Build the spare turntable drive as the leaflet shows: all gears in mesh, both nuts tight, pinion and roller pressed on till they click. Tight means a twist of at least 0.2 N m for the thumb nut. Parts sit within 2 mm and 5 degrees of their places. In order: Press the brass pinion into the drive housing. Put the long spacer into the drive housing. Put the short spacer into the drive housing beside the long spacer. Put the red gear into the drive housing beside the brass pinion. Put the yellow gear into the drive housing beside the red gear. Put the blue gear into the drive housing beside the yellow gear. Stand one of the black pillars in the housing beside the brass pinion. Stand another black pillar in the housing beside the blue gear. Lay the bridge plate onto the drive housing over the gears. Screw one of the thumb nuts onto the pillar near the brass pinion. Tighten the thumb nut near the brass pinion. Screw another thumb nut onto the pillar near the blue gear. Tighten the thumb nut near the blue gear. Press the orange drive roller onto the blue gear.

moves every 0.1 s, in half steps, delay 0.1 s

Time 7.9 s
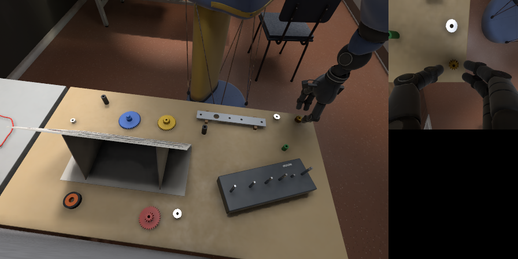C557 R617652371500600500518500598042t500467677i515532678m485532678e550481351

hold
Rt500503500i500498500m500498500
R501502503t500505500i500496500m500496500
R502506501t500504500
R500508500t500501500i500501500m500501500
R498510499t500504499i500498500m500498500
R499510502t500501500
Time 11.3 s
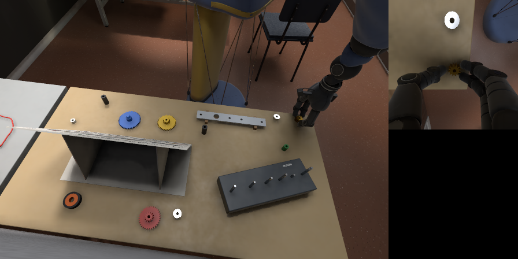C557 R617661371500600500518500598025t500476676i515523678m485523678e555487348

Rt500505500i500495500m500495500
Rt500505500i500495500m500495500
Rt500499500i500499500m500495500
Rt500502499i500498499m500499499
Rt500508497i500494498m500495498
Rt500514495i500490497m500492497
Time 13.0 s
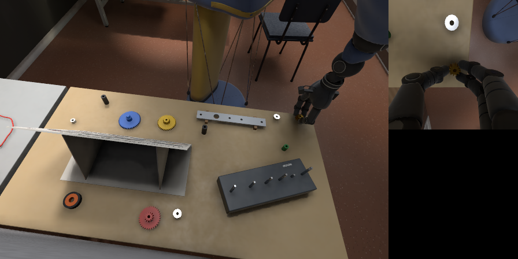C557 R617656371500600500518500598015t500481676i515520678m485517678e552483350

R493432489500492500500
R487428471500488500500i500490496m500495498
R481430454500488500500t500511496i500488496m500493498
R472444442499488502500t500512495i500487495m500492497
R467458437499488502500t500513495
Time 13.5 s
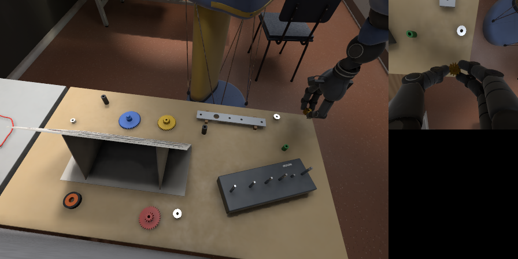C557 R612637361501600500508500600015t500481676i515520678m485516677e535473355

R464470430499488502500i500487495
R463476425499486502500
R464478423499486502500t500512495
R465480424499488502500t500513495
R465482424499488502500
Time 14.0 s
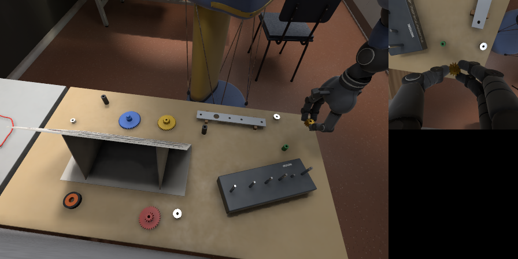C557 R603631340500600501496499600015t500481676i515519678m485516677e522471357

R465484424497486501500t500510496i500489496m500495498
R464488423498486499500t500509497m500496499e487502502
R465490422498488499500t500511496m500495498e491504499
R465492424497488501500t500512495i500487495m500493497
R466498431499488502500t500513495m500492497
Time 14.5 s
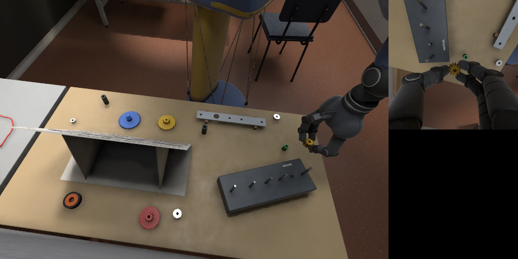C557 R593629318500600500484500599015t500481676i515519678m485516677e517471358

R470500441499490502500
R475500451497492501500t500511496i500489496m500495499
R482498464498494499500t500509497i500490497m500496499
R485496475498496499500
R491496488
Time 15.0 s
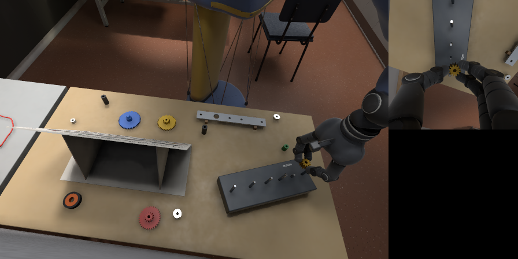C557 R587630306500600501477499597015t500481676i515520678m485516678e516473357

Ri500490496
hold
hold
R501504503499500502500
R502512501501500503500
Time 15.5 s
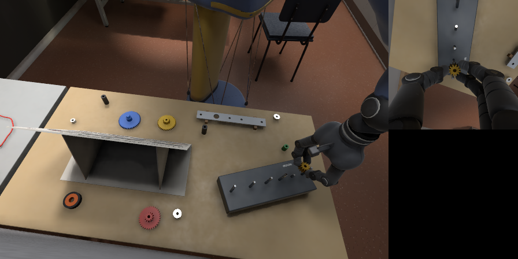C557 R587630305500600500477500597015t500480676i515520678m485516678e517473357

R503518502
R503522502502500501500
R502524501502500501500
R502524501502500501500
R503524502502500501500
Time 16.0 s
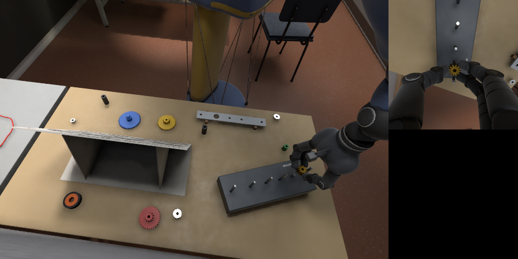C557 R587637304498600502477498597015t500480676i515520678m485516678e522477354

R501524503
R498520503
R497514505
R500506504
hold
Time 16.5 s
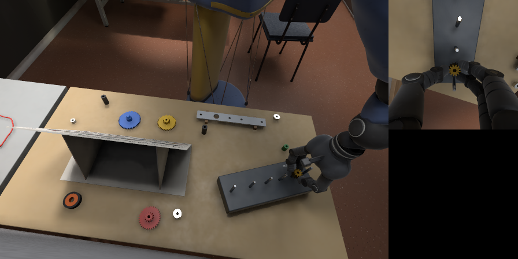C557 R587643305498600503477497597015t500480676i515520678m485516678e524480352

hold
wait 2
R498496503
R498498503
R498500503
R499500502
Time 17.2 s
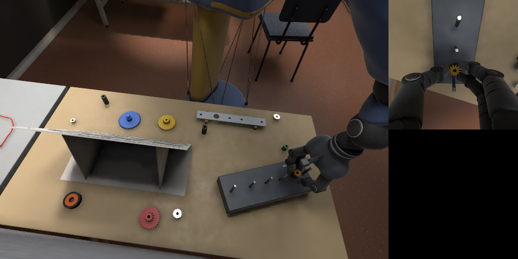C557 R587644305498600503477497597015t500480676i515520678m485516678e523481352

R501500503
R501500503
R500500504
R500502504
hold
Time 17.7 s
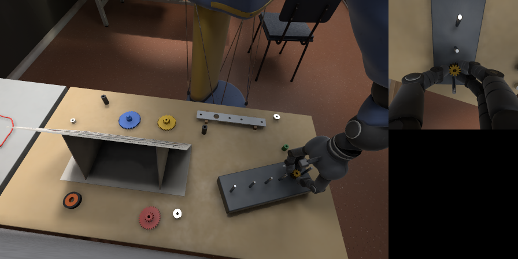C557 R587645305498600503477497597015t500480676i515520678m485516678e524481352

R499502502
hold
R498500503
R500500504
R501500503
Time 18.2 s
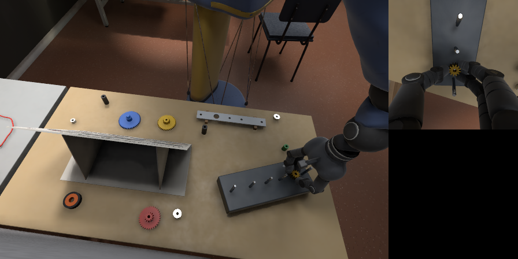C557 R587646305498600503477497597015t500480676i515520678m485516678e524482351

R499500502
R499500502
R501502503
hold
R501500503
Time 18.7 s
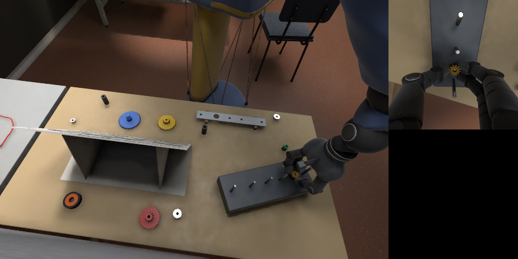C557 R587647305498600503477497597015t500480676i515520678m485516678e525483351

R499500502
R500502500
hold
R501500503i500488496
R501502503t500511496i500487496m500494498
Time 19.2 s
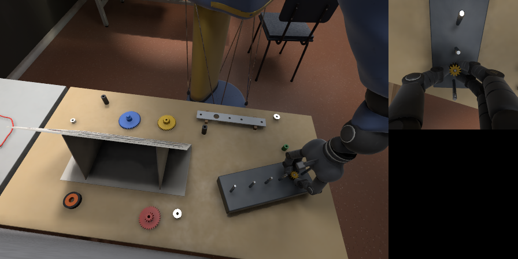C557 R587648304498600503477497597015t500481676i515520678m485517678e525483351

Rt500512495i500486495m500493497
R499502502t500513495i500485495
R501504503
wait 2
R501500503
R499498502
hold
R500496504
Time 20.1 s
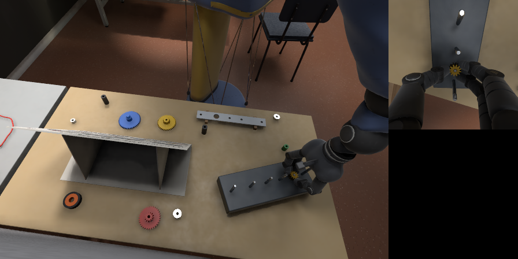C557 R587648304498600503477497597014t500482676i515520678m485516677e525484350

hold
R501496503
hold
hold
hold
R499494502
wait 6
Rt500506498i500492497m500496499
Rt500499500i500499500m500499500
Rt500498500i500501500m500501500
Rt500497500i500503500m500503500
Rt500497500i500504500m500504500
Rt500494500i500506500m500507500
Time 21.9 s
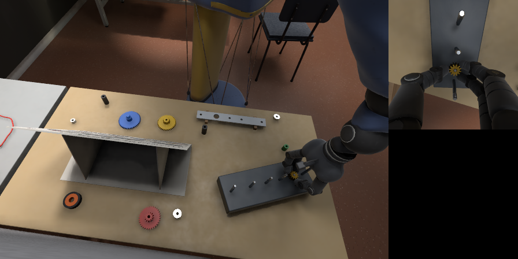C557 R587648304498600502477497597021t500478676i515524679m485520678e525483351

Ri500505499m500508500
R500496504t500496500i500502499
Rt500498500m500503500
Ri500499500
Rt500499500
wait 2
R498488503
